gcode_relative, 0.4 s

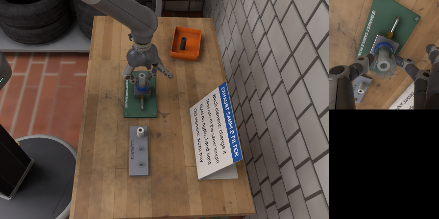R 535 366 968, 0 0 -100, 74 67 0, 38, tips 0 -33 175, 30 95 176, 0 29 177, -30 108 170. Camera 765 -289 1824, -10 53 -84, 95 29 7

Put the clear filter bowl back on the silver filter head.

G91 G1 X0.0 Y-0.5 Z0.7 A0.3 B-0.2 C-46.1 S23.5
